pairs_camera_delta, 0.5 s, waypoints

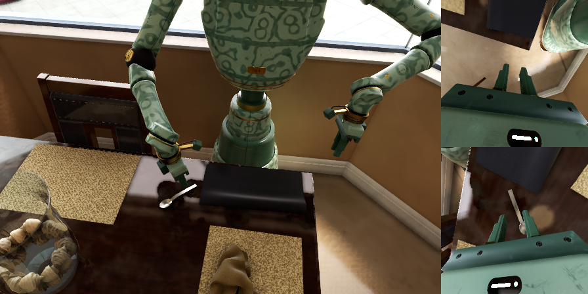R -130 102 1011, 13 61 78, 51 64 -58, 35. L 375 9 1004, -18 78 60, 9 -60 80, 24. Camera 1670, 2 -67 -75

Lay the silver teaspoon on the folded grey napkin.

R: position x=-11 y=+44 z=+22 rotation rx=+1.6 ry=-3.8 rz=-3.8 | L: position x=+9 y=-3 z=-9 rotation rx=+0.1 ry=+0.0 rz=+0.0
